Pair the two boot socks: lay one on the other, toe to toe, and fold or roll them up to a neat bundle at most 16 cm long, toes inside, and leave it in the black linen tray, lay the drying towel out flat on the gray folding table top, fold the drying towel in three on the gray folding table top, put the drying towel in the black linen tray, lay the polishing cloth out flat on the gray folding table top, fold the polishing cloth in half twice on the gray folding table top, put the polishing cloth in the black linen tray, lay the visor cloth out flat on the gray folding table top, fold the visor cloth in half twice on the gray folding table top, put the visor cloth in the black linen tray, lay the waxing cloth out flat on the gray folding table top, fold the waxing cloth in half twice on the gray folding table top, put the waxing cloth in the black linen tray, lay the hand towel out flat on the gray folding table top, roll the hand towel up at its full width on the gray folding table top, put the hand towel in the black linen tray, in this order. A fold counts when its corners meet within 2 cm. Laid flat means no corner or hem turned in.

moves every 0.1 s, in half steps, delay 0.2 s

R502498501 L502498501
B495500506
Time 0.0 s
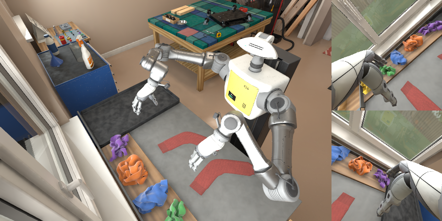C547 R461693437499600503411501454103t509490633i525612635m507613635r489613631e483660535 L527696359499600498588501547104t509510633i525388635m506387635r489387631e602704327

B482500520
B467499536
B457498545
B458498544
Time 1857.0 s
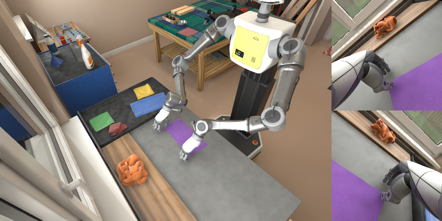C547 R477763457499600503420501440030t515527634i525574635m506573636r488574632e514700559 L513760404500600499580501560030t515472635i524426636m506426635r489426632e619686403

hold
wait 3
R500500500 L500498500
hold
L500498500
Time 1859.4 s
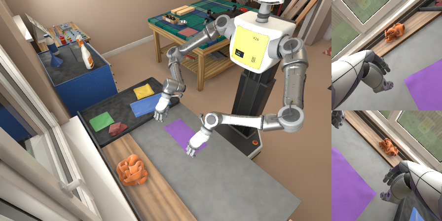C547 R480743463498600502438500422030t515527634i525574635m506573636r488574632e505689571 L523740398499600498580502560030t515472635i524426636m506426635r489426632e630675392

L502498501
R506498499500496500500t499497500i500504500m500504499r500504500 L506494499
R512498494500490500500t499493500i500507500m500508500r500507500 L513490495500502500500e506484492
R521498488500480500500t498490500i500510500m500510500r500510500 L524482487500506500500
R530500482500472500500t498489500i500511500m500511500r500511500e491482489 L531476480500508500500
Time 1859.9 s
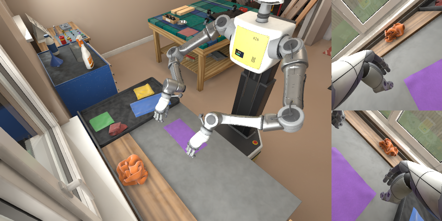C547 R480743462498600502439500421031t515527634i525574635m506574635r488575632e505689571 L523740398499600498580502560030t515472635i524426636m506426635r489426632e630675392

R534498480500466500500t498489500i500511500m500511500r500511500 L537472475500508500500
R533496481500464500500t498489500i500511500m500511500r500511500 L540470474500508500500
R533496481500464500500t498489500i500511500m500511500r500511500 L540470474500510500500
R533498481498466499500t498489500i500511500m500511500r500511500 L539472476501510498500
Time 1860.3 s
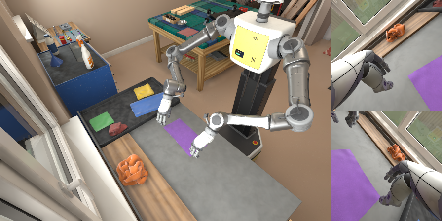C547 R485743459498600502454501411056t513515634i525587635m506587635r488588632e503685569 L529736394499600498583502556030t515472635i524426636m506426635r489426632e637669388

R533498481498466499500t498489500i500511500m500511500r500511500 L541474477501508498500
R532500483500464500500t499491500i500509500m500509500r500509500 L542474478500508500500
R532498483500464500500 L543472477500508500500
R532498483498466499500 L546472476500510500500
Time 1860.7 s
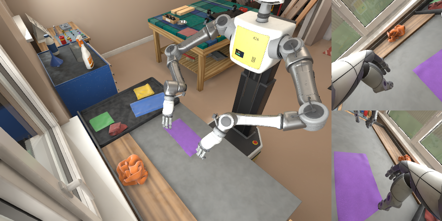C547 R492743455497600501479500402084t510501634i525602636m506601636r488602632e502682567 L537730389499600498586502550030t515472635i524426636m506426635r489426632e646663385

R530496485498468499500 L549474476500510500500
R530498485501468498500 L551474472501508498500
R533504484501470498500 L555472470501508498500
R534508483500470500500 L561472469502510501500e554450496
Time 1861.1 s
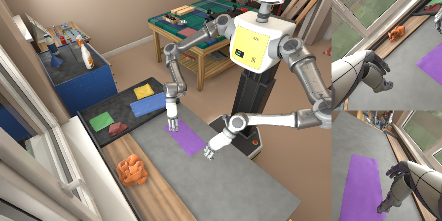C547 R498743451497600500505500400095t510495634i525607635m506607635r488607632e500677562 L547725383499600498590502544030t515472635i524426636m506426635r489426632e657656382

R535512485500470500500 L563474469500510500500
R534514487498470499500 L562472471500510500500
R531520490498472499500 L554476475501510498500
R526522491500472500500 L547480479501510498500
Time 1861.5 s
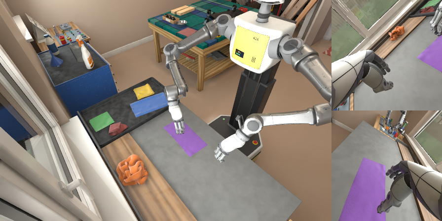C547 R505745447497600500527501404095t510495634i525607636m506607635r488607632e500674556 L559720377498600498593502538030t515472635i524426636m506426635r489426632e669646382

R519522491500472500500 L535484485500508500500
R515524493500474500500 L522490493500508500500
R511532495500480500500 L511494498
R508544499500488500500e517518468
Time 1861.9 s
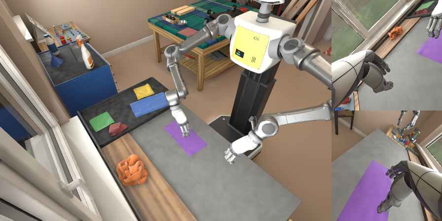C547 R510750444497600499547500412095t510495634i525607636m506607635r488607632e501675549 L569716372498600499595502531030t515472635i524426636m506426635r489426632e678638383

R506548499500492500500
R502540501
R502526504500498500500
R502510504
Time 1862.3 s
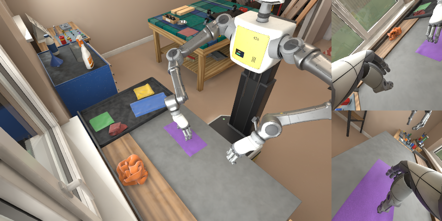C547 R512759443498600499557500418095t510495634i525607636m506607635r488607632e505678544 L571715371498600499596502529030t515472635i524426636m506426635r489426632e679637384

hold
hold
hold
hold
hold
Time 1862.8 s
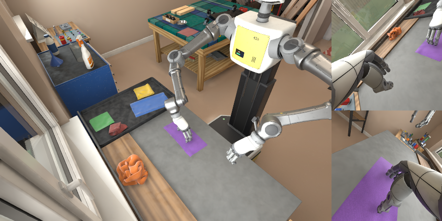C547 R512763443498600499557500418095t510495634i525607636m506607635r488607632e506680543 L571715371499600499596502529030t515472635i524426636m506426635r489426632e679637384

L499498504
L500496507
hold
L500498503
hold
R499498504
R499500504
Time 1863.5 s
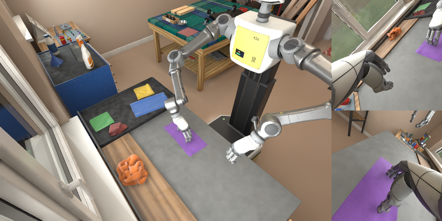C547 R512763443498600499557500418095t510495634i525607636m506607635r488607632e506680543 L571715372499600499596502529030t515472635i524426636m506426635r489426632e679637384

R502502504
R503502502
R500504503
R500504503
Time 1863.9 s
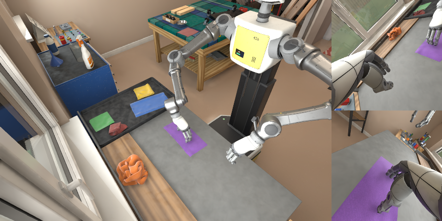C547 R512763443498600499557500418095t510495634i525607636m506607635r488607632e506681543 L570715372499600499596502529030t515472635i524426636m506426635r489426632e679637384

R500504503
R500502503
R500502503
hold
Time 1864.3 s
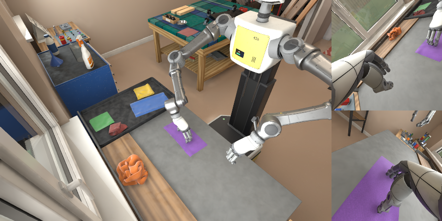C547 R512764443498600499557500418095t510495634i525607636m506607635r488607632e507681543 L570715372499600499596502529030t515472635i524426636m506426635r489426632e679637384

hold
hold
R500502503
hold
hold
R500504503
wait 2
R500502503 L500498503
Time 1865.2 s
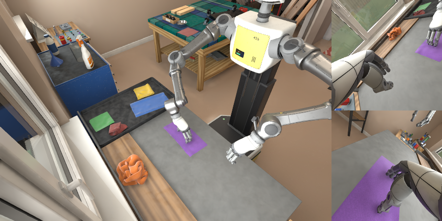C547 R512765443498600498557500418095t510495634i525607636m507607635r488607632e507682543 L571715372499600499596502529030t515472635i524426636m506426635r489426632e679637384

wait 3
R502502504500500500500t500500499m500500501
hold
R500504503t500501499
R500504503500500500500
Rt500500501
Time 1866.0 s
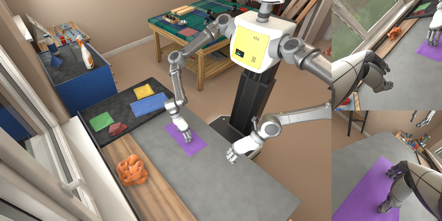C547 R512765443498600497557499418095t510495633i525607636m507607635r488607632e507682543 L571715372499600499596502529030t515472635i524426636m506426635r489426632e679637384

hold
hold
hold
hold
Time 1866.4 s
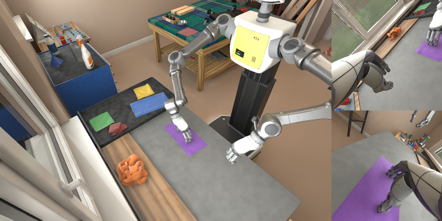C547 R512765443498600497557499418094t510496634i525607636m507606636r488607632e507682543 L571715372499600499596502529030t515472635i524426636m506426635r489426632e679637384

R501504506501502498500m499501500
R501502506501508498500
R500504507500512500500
R497504508500514500500t500499499
R499504509500514500500
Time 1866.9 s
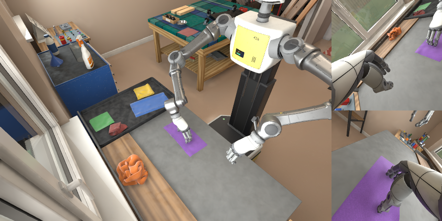C547 R512765443499600498555499417095t510496634i525607636m506607636r488607632e507682544 L571715372499600499596502529030t515472635i524426636m506426635r489426632e679637384

R500504507500516500500
R499502509500518500500
R499504509500520500500t500499500
R496504509500520500500
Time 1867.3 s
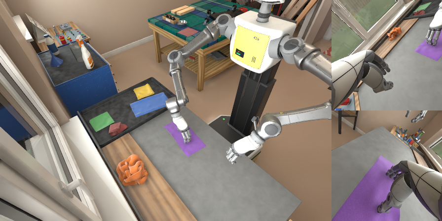C547 R512765444498600498547499412095t510496633i525607636m506608635r488607632e506683547 L571715372499600499596502529030t515472635i524426636m506426635r489426632e679637384

R497504508500520500500m500498500
R499504509500522500500
R498504510502524501500m500498500
R498504510500524500500m500498500
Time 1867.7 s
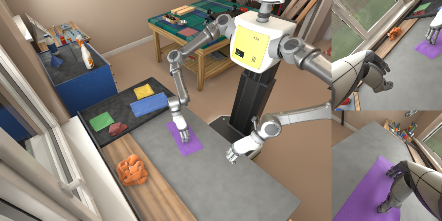C547 R511765445498600498534498406096t510495633i525607636m506608635r488607632e506684551 L571715372499600499596502529030t515472635i524426636m506426635r489426632e679637384

R498504510500524500500
R498506510500526500500
R498506510500526500500m499498501
R499504512501526498500
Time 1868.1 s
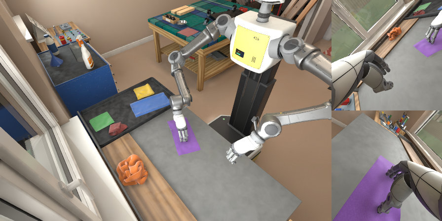C547 R510765446497600498518499402096t510495633i525607636m507607635r488607632e507689555 L571715372499600499596502529030t515472635i524426636m506426635r489426632e679637384

R501506513500528500500t500501501
R501506516500528500500
R505506518500528500500
R509506519500528500500
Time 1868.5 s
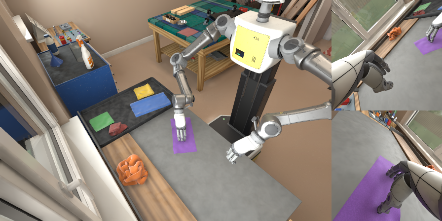C547 R510765447497600499499499400096t509495633i525607636m507607635r488607632e511696559 L571715372499600499596502529030t515472635i524426636m506426635r489426632e679637384

R509506519500528500500
R509506519500528500500t500505501i499497501m500498500r500497499
R507506517500528500500t500510501i499494501m500497500r500494499
R509506519500526500500t500513501i499492501m500496500
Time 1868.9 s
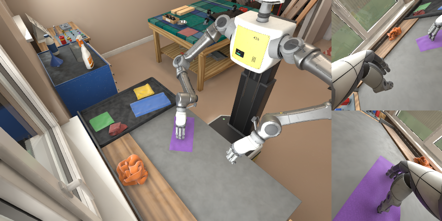C547 R511765450497600499479499402095t510495634i525607636m506606635r488607632e516703563 L571715372499600499596502529030t515472635i524426636m506426635r489426632e679637384

R510506517500526500500t500511501r500497500
R508506516500526500500t499505500m500497500r500498500
R508506516498526499500t499501500i500500499r500497500
R508506516497526500500t499497499i501501499
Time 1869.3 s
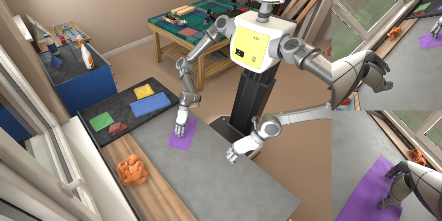C547 R512764453497600501461500408080t511504635i524600637m506603635r488602631e522709565 L571715372499600499596502529030t515472635i524426636m506426635r489426632e679637384

R508504516499526502500t499496499r500497500
R508504516499524502500m500499500
R507504515499522502500m500498500r500497500
R507504515499522502500
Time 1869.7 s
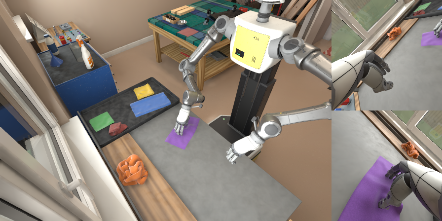C547 R513764456498600501445500417080t511505635i525600636m506602635r488599631e527714566 L571715372499600499596502529030t515472635i524426636m506426635r489426632e679637384

R508504513500522500500t500498500
R506504512500520500500
R506504512499518502500
R505504513500516500500
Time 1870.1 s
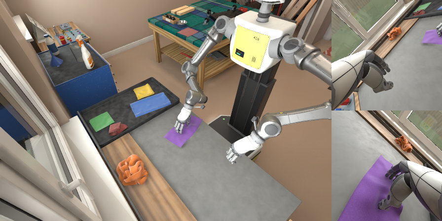C547 R514765458498600501432499426081t511503634i525600636m506601635r488596631e532718566 L571715372499600499596502529030t515472635i524426636m506426635r489426632e679637384

R506504512500516500500
R506504509500514500500
R505504511500514500500
R503506510500510500500
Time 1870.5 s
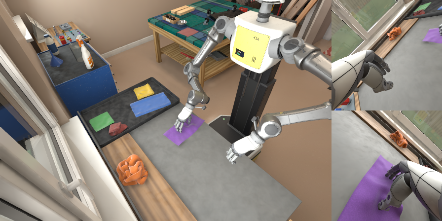C547 R515765460498600501424499435082t511502634i525600636m506601635r488596631e536720565 L571715372499600499596502529030t515472635i524426636m506426635r489426632e679637384

hold
hold
hold
R500494503t500508500i499496500m500497500
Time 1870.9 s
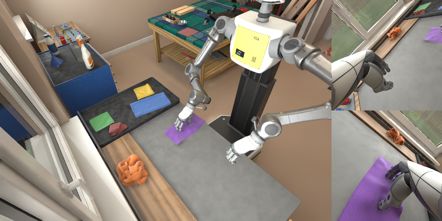C547 R516765461498600502420499440082t511502634i525600636m506601635r488596631e538722565 L571715372498600499596502529030t515472635i524426636m506426635r489426632e679637384

R502484504t501522500i499488501m500493500
R502468504t502536496i499480500m500489499
R504460505501500498500t502536493i499478498m500487499r500496500
R500500503500500500500t499494499i501506499m500500501r500498500
Rt497484502i501510500m500501501r500495500
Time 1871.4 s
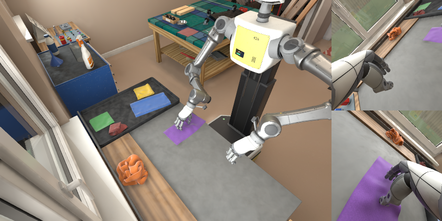C547 R516762461498600502420500440053t514522635i524589636m506594635r488596631e538721565 L570715372499600499596502529030t515472635i524426636m506426635r489426632e679637384

Rt497485503i501508500m500499500r500493500
Rt500501501i500495500m500492500r500490500
Rt501508500i500490500m500489500r500490500
Rt502511500i500489500m500489500r500489500
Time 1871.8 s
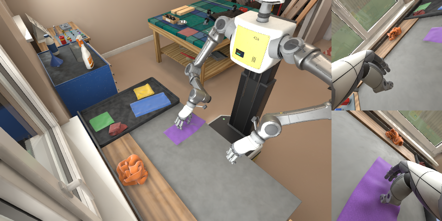C547 R516762461498600502420500440053t514520634i525590636m506590635r489590631e538722565 L571715372499600499596502529030t515472635i524426636m506426635r489426632e679637384

Rt502510500i500489500m500489500r500489500
R500500503i500489500m500489500r500489500
R500502503t500502500i500489500m500490500r500491500
R500504503t500501500i500495500m500495500r500496500
